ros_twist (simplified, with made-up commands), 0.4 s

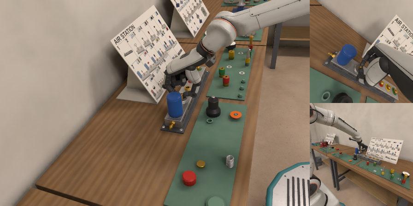R 666 65 48, 4 1 -100, 100 1 4, 0, tips 24 51 154, 26 79 157, 9 64 89, -15 60 80, -31 59 72. Base. Camera 396 801 598, 38 -72 -58, -92 -37 -13

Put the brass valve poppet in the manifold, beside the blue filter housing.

twist: {linear: {x: 0.002, y: 0.001, z: -0.007}, angular: {x: 0.00, y: 0.00, z: 0.00}}
gripper: {position: 0.000}
thumb: {thumb_x: 0.003, thumb_y: 0.001, thumb_z: 0.002}
index: {index_x: 0.001, index_y: -0.001, index_z: -0.002}
middle: {middle_x: 0.000, middle_y: 0.000, middle_z: 0.000}
ring: {ring_x: 0.000, ring_y: 0.000, ring_z: 0.000}
little: {little_x: 0.000, little_y: 0.000, little_z: 0.000}
cmd_vel: {linear: {x: 0.000, y: 0.000}, angular: {z: 0.000}}
